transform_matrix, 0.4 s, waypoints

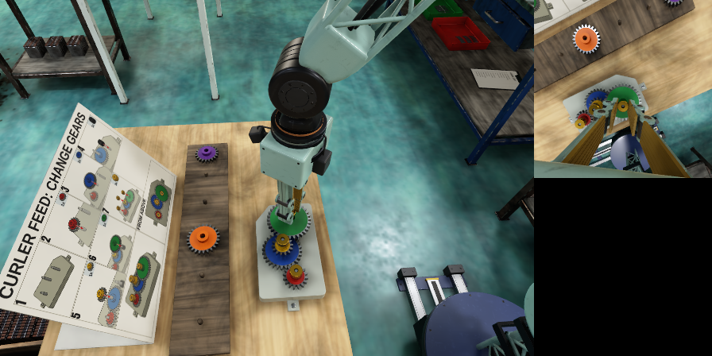R 736 -231 97, 1 -1 -100, -55 -83 0, 25. Base. Camera 808 171 719, -3 -62 -78, -100 6 -1
matrix: 0.835 -0.550 0.005 0.736 -0.550 -0.835 -0.006 -0.231 0.008 0.002 -1.000 0.097; gripper: 0.025
base: 0.000 0.000 0.000

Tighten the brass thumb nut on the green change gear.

matrix: 0.316 -0.949 0.000 0.736 -0.949 -0.316 0.001 -0.231 -0.001 -0.001 -1.000 0.097; gripper: 0.022
